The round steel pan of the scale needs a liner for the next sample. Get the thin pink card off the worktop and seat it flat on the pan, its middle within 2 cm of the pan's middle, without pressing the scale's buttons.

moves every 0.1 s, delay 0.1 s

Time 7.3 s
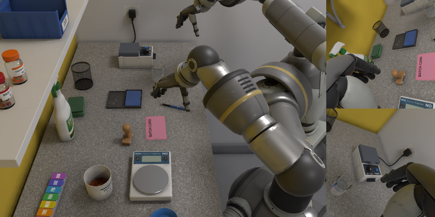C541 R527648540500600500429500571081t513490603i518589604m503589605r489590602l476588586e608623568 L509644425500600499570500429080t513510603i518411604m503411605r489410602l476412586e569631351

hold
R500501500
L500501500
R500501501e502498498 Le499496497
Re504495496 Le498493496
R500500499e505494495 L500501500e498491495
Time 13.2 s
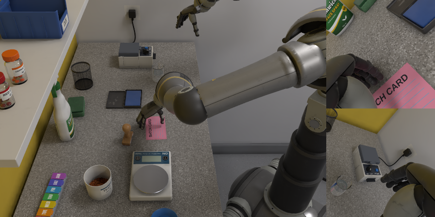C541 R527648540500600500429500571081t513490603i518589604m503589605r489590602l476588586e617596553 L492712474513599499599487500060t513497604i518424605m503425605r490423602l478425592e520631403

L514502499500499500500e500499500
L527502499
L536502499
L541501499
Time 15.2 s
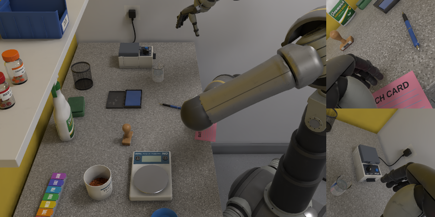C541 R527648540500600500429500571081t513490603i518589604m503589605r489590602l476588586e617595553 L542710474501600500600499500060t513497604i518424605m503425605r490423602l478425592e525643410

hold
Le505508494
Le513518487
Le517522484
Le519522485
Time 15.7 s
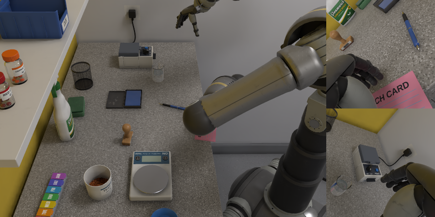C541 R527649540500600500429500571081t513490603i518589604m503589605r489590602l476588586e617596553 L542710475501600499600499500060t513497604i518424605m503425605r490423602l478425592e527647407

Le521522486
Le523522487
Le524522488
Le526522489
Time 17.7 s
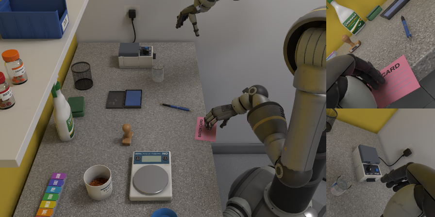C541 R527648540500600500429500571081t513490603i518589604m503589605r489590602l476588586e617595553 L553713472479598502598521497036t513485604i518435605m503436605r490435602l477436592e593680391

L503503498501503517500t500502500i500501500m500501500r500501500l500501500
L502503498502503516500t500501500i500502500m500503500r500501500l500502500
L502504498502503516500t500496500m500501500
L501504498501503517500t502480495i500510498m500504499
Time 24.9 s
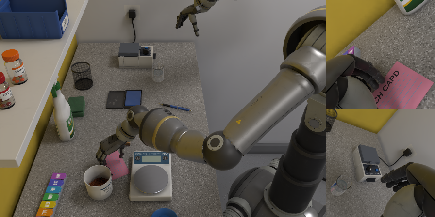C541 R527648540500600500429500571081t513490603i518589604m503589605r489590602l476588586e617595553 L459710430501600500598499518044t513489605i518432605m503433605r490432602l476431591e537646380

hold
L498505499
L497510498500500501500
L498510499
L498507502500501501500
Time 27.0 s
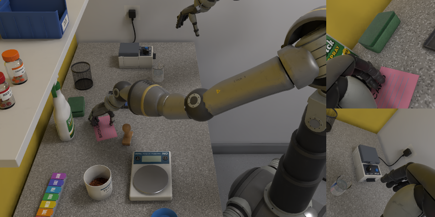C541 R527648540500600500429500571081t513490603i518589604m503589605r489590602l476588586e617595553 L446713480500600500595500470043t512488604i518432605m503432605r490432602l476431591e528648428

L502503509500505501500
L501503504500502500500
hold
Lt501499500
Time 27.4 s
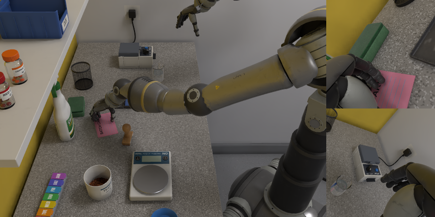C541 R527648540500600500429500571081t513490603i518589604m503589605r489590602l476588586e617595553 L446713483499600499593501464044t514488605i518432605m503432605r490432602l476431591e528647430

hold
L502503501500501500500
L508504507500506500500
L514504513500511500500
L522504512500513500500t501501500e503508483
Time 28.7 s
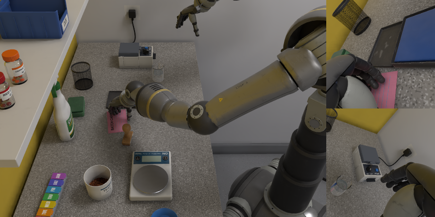C541 R527648540500600500429500571081t513490603i518589604m503589605r489590602l476588586e617595553 L463713488499600500571501430045t513490605i518432605m503432605r490432602l476431591e530651414

hold
L501496499t500503500i500497501m501496501r500496500l501497500
L500490499500499499500t500507500i500492501m501491501r500492500l501493500
L496489497499492499500t500507500i500492500m500492500l500493500
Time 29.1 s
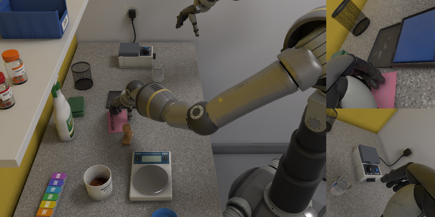C541 R527648540500600500429500571081t513490603i518589604m503589605r489590602l476588586e617595553 L464712488499600500571501429048t513491605i518430606m504431606r490430602l477428592e530651414

L493494495499485498500i500496499
L490496495499482497500
L487497493498482496500
L486497492498482496500
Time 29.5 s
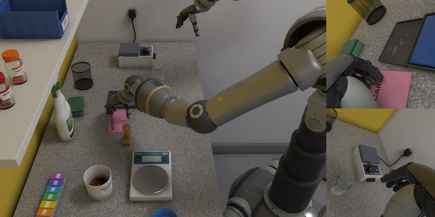C541 R527648540500600500429500571081t513490603i518589604m503589605r489590602l476588586e617595553 L460709486503600499585497447059t513496605i518425605m503424605r490424602l477424591e530651415

L487499492498482497500
L488499493498482497500
L491501494499482497500
L493503496499482497500
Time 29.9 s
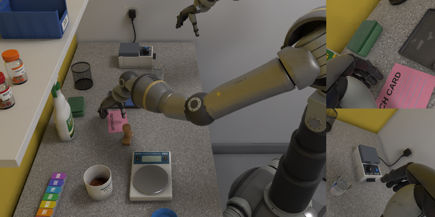C541 R527648540500600500429500571081t513490603i518589604m503589605r489590602l476588586e617595553 L455709483509600498596490472059t513497605i518425605m503424605r490424602l477424592e529649421

L496506498498483497500
L498507500498490498500
L500509500
L500507499500500500500
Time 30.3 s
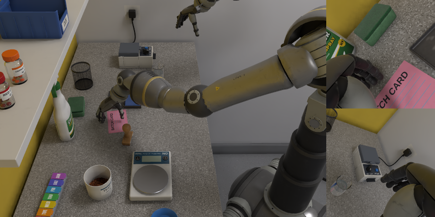C541 R527648540500600500429500571081t513490603i518589604m503589605r489590602l476588586e617595553 L454712482513599498599486492059t513497605i518425605m503424605r490424602l477424592e529648429

L502505500
L509502500
L517502501
L523502501m500501500
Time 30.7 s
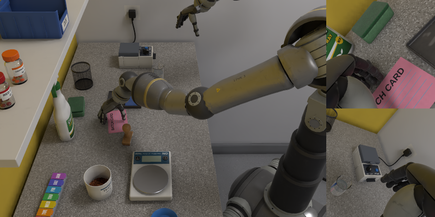C541 R527648540500600500429500571081t513490603i518589604m503589605r489590602l476588586e617595553 L456713482513599498599487492060t513497605i518425605m503423605r490424602l477424592e530649428

L528502501m500502500
L532503501e506510477
L534503502
L536502502m500502501
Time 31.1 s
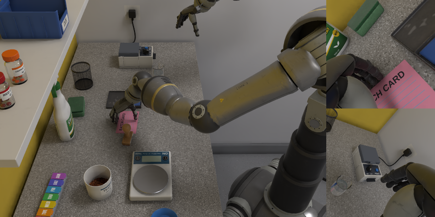C541 R527648540500600500429500571081t513490603i518589604m503589605r489590602l476588586e617596553 L468713483512599498599488492060t513497605i518424605m503424605r490424602l477424592e532654419

L538502502
L538501501
L538501499
L535501497
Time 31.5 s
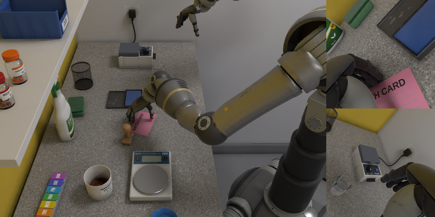C541 R527648540500600500429500571081t513490603i518589604m503589605r489590602l476588586e617596553 L484713483512599498599487491060t513497605i518424605m503425605r490424602l477424591e536658411

L531502496
L525502496
L520502497
L511502498
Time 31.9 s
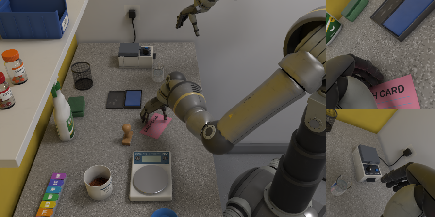C541 R527648540500600500429500571081t513490603i518589604m503589605r489590602l476588586e617596553 L496713482512599498599487492060t513497605i518424605m503425605r490424602l477424591e540661405

L504502499
hold
hold
L501502497501508499500
L500502494502516499500m500501500
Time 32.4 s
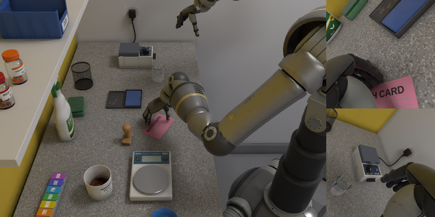C541 R527648540500600500429500571081t513490603i518589604m503589605r489590602l476588586e617596553 L498713481513599498598487487059t513497605i518424605m503425605r490424602l477424591e540661402

L500501493506516498500
L500501492510514497500
L506501491510510497500m500499500
L513502489507506497500e502491475
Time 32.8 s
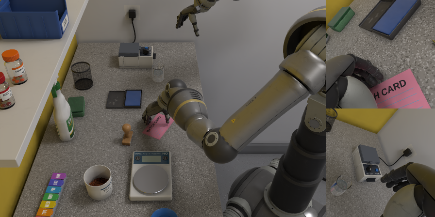C541 R527648540500600500429500571081t513490603i518589604m503589605r489590602l476588586e617596553 L498713479515599506594488467059t513497605i518424605m504425605r490424602l477424591e539658395

L521502488504502497500
L526503488502499498500
L531503487500497499500
L536503485499496499500
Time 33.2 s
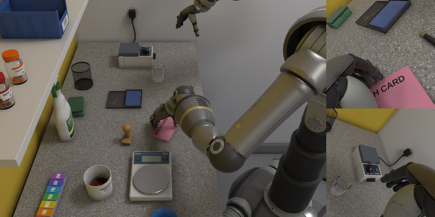C541 R527648540500600500429500571081t513490603i518589604m503589605r489590602l476588586e617596553 L507712474517598511593488465060t513497605i518424605m504423605r490424602l477424591e541656385

L539503485499496499500m500502501
L539502487500496499500
L539502489500496499500m499503501
L537503490500496499500
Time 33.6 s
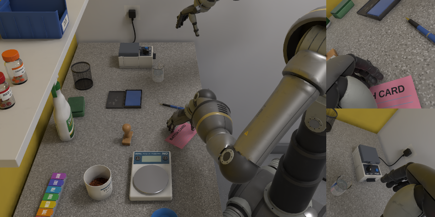C541 R527648540500600500429500571081t513490603i518589604m503589605r489590602l476588586e617596553 L523712468516598512595488471060t513497605i518424605m504423605r490424602l477424591e547656378

L533502492499496498500
L529502494499497498500e510504495
L524502496500498499500m500503501e508503497
L519502497500498499500
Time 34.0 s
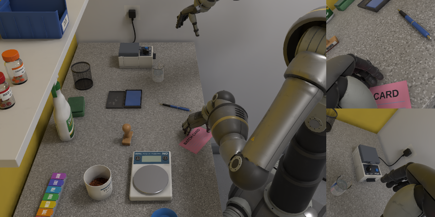C541 R527648540500600500429500571081t513490603i518589604m503589605r489590602l476588586e617596553 L536712465516598513596488475060t513497605i518424605m503424605r490424602l477424591e553659374

L514502497
L510502498499499500500m500502500
L506496500496499506500
L503491501494499511500
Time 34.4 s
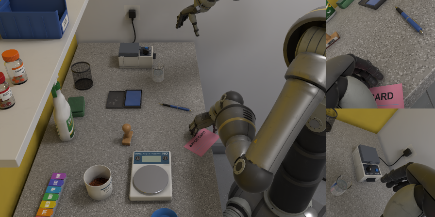C541 R527648540500600500429500571081t513490603i518589604m503589605r489590602l476588586e617596553 L541712464513598512597489478059t513497605i518424605m503425606r490424602l477424591e556660373

L501491502496499509500m500499500
L500497501498499503500
hold
hold
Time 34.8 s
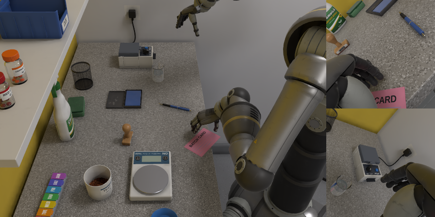C541 R527648540500600500429500571081t513490603i518589604m503589605r489590602l476588586e617596553 L541710464503600507598498480059t513497605i518424605m503425606r490424602l477424591e558663376

L490500488497507498500
L481500478494513495500
L482503478493515494500
L487505484493514495500
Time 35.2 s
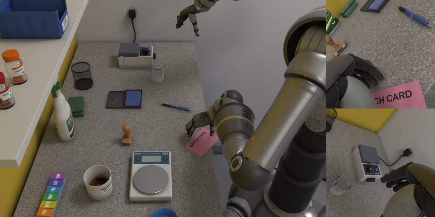C541 R527648540500600500429500571081t513490603i518589604m503589605r489590602l476588586e617596553 L536710458508600500594492468059t513497605i518424605m503425606r490424602l477424591e553657372

L493507492496509497500
L498509498
L501507498
L504503497m500499500
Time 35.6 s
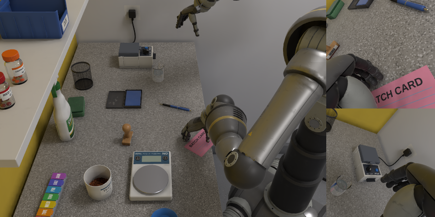C541 R527648540500600500429500571081t513490603i518589604m503589605r489590602l476588586e617596553 L534713455511599494590487458059t513497605i518424605m503426605r490424602l477424591e548650369

L510502494m500499500
L515502491e502496494
L514502492e501496495
L510501494500500500500
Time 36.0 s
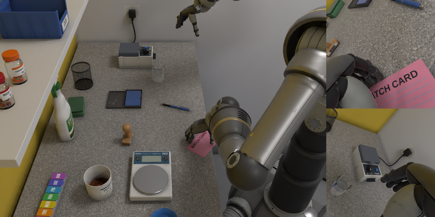C541 R527648540500600500429500571081t513490603i518589604m503589605r489590602l476588586e617596553 L538713452511599494590488458061t513497605i518424605m504423605r490424602l477424591e549649367

L506496497502500505500m500502501
L503491499504499510500
L501492501504499508500m500501500
hold
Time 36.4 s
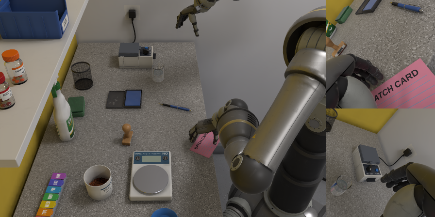C541 R527648540500600500429500571081t513490603i518589604m503589605r489590602l476588586e617596553 L540711451502600498591498458060t513497605i518424605m504424606r490424602l477424591e551649365

hold
L499500500
L502501499500500501500t500499500i500503500m500502500r500502500l500502500
L513505495503501507500t500495500i500506500m500505500r500506500l500505500
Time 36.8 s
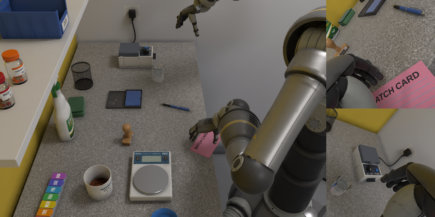C541 R527648540500600500429500571081t513490603i518589604m503589605r489590602l476588586e617596553 L539710451501600499591499458059t513497605i518424605m504425605r490424602l477424591e551649364

L524510491507502514500t500492500i500509500m500508500r500509500l500508500
L528509490509502517500t500489500i500511500m500510500r500510500l500508499
L526505491509502517500t500489500i500511500m500511500r500511500
L517503497509502517500t500490500i500505500m500505500r500505500l500506499
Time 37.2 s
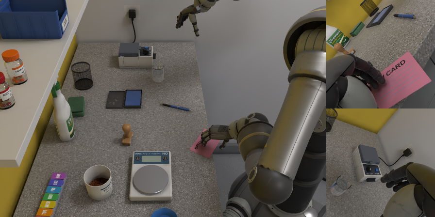C541 R527648540500600500429500571081t513490603i518589604m503589605r489590602l476588586e617596553 L549714448481598510588522457040t513488605i518436605m504435605r490434602l477435592e561651360

L508504502509502517500t500497500i500504500m500505500r500505500l500503500e520509499
L505504504509502517500t500497500i500503500m500504500r500503500l500503500e516510502
L505504505509502517500t500496499m500502500r500503500
L503504506509502517500t501484496i500508499m500504499
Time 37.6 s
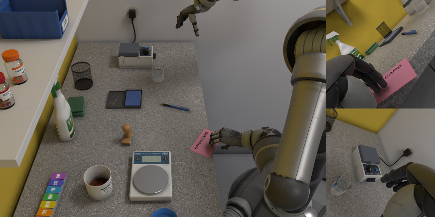C541 R527648540500600500429500571081t513490603i518589604m503589605r489590602l476588586e617595553 L552715449457587524577549459027t513481605i518442605m504441605r490441602l477439592e571655358

L501504507509502517500t500499500i500501500m500501500
L499504508509503517500t500494499i500503499m500503499
L497503509509503517500t499507502i500497501m500499501
L495502507509502517500m500499500
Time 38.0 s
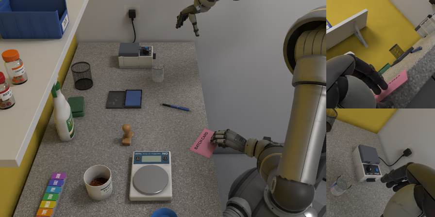C541 R527648540500600500429500571081t513490603i518589604m503589605r489590602l476588586e617596553 L552716453438569537560572465016t513474603i518445604m504444605r490442602l477440592e577661362

L494502504508502516500
L496501502505501510500t500502500i500499500
hold
hold
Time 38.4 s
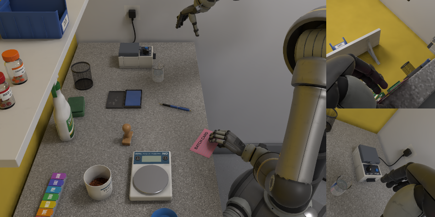C541 R527648540500600500429500571081t513490603i518589604m503589605r489590602l476588586e617596553 L550716455427553544545585472023t512479605i518443605m504443605r490442602l477440592e578666367

hold
L499499500t500498500i500502500m500501500r500501500l500501500
Lt500495500i500505500m500504500r500505500l500505500
L499498500i500505500
L500498500t500496500i500506500m500504500r500505500l500505500
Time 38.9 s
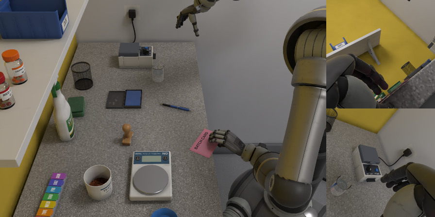C541 R527648540500600500429500571081t513490603i518589604m503589605r489590602l476588586e617596553 L549715455428553544545585472016t513475604i518447605m504446605r490446602l477444592e578665367

L499497500t500496500i500506500m500505500r500505500l500505500
L499496500t500496500i500506500r500505500l500505500
L499495500t500496500i500506500m500505500r500505500l500505500
L499495501t500496500i500506500m500505500r500505500l500505500
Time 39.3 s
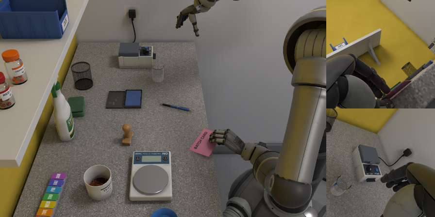C541 R527648540500600500429500571081t513490603i518589604m503589605r489590602l476588586e617596553 L549714455428553544545585472007t513471604i518453606m504450605r490451602l477449592e578665366

L500496501t500496500m500505500r500505500l500505500
Lm500505500r500505500l500505500
Lt500498499i500504499m499500500r500504500l500504500
Lt501492497i499506498m500500499r500505500l500505500
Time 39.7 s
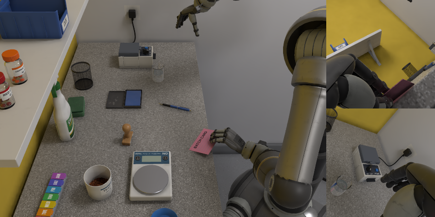C541 R527648540500600500429500571081t513490603i518589604m503589605r489590602l476588586e617596553 L549713455428553544545585472001t513469605i518456606m504455606r490457602l477455592e577664365

Lt501486495i499509497m500501498r500502499
Lt502483493i499509496m500503498r500503499
L499498499t502484494m500502499
L496489498499499500500i499510496l500501500
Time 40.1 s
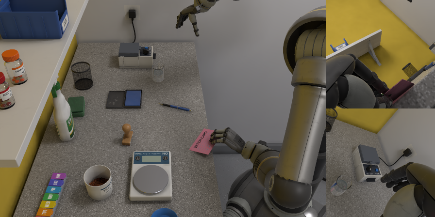C541 R527648540500600500429500571081t513490603i518589604m503589605r489590602l476588586e617596553 L549713455427553544545585472000t513468604i518457606m503456604r489458603l477459592e577664366

L491478495498497499500r501504498
L482471489497496499500
L475470482497496499500e478475483
L470474476497495500500e474470483
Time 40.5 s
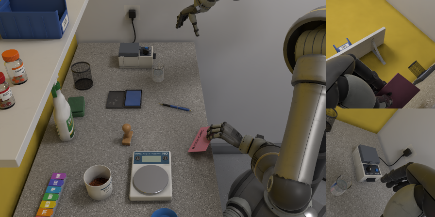C541 R527648540500600500429500571081t513490603i518589604m503589605r489590602l476588586e617596553 L543703451426555539547583471000t514467604i519456606m503456604r489459602l476460592e574660361

L466479473496495500500e475468484
L465484471496495499500e475467486
L464487470496495499500t500486495m500502500
L463490470496495500500
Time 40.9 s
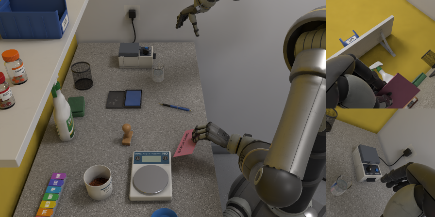C541 R527648540500600500429500571081t513490603i518589604m503589605r489590602l476588586e617596553 L528694439425558530550581470000t514467604i519456606m503456604r489459602l476460592e562645354

L463493470497495500500
L463496470497495499500
L463498471497495499500
L467499473498497500500
